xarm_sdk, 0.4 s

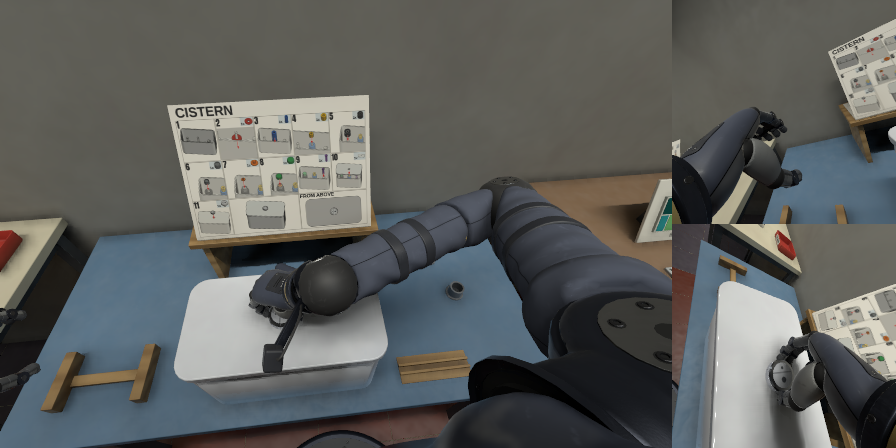R 377 -45 248, 4 -6 -100, 82 58 0, 42, tips 2 18 123, 26 73 125, 8 76 125, -10 43 56, -22 42 51. L 458 312 331, 55 -31 -78, -82 0 -57, 65, tips 15 -7 124, 21 -86 125, 4 -86 125, -12 -87 122, -28 -90 109. Base. Head -26 49. Camera 119 -32 778, 59 -29 -76, -44 -90 0
right.set_servo_cartesian([377.4, -44.9, 247.6, 179.9, 4.3, 125.4])
right.set_gripper_position(369)
right.move_thumb(2.1, 17.8, 123.1)
right.move_index(26.0, 72.7, 124.6)
right.move_middle(7.6, 76.1, 125.5)
right.move_ring(-9.9, 43.0, 55.8)
right.move_little(-21.9, 41.6, 50.9)
left.set_servo_cartesian([457.7, 312.4, 331.4, -143.6, -14.8, -100.4])
left.set_gripper_position(572)
left.move_thumb(15.4, -6.8, 124.4)
left.move_index(21.2, -86.3, 125.5)
left.move_middle(4.4, -86.5, 125.3)
left.move_ring(-12.5, -87.1, 121.7)
left.move_little(-27.6, -89.8, 108.9)
base.move(0.0, 0.0, 0.0)
head.move(-25.9, 49.3)

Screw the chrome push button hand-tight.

right.set_servo_cartesian([379.3, -47.7, 245.8, 179.9, 5.1, 108.7])
right.set_gripper_position(203)
right.move_thumb(27.1, 49.3, 114.9)
right.move_index(22.0, 61.1, 122.6)
right.move_middle(5.9, 57.2, 119.6)
right.move_ring(-10.1, 43.3, 55.7)
right.move_little(-21.7, 41.6, 50.4)
left.set_servo_cartesian([458.6, 311.2, 331.4, -143.6, -14.7, -100.4])
left.set_gripper_position(570)
left.move_thumb(15.5, -6.9, 124.4)
left.move_index(21.2, -86.5, 125.5)
left.move_middle(4.4, -86.6, 125.3)
left.move_ring(-12.5, -87.2, 121.7)
left.move_little(-27.7, -90.5, 108.9)
base.move(0.1, 0.0, -0.1)
head.move(-25.7, 49.3)
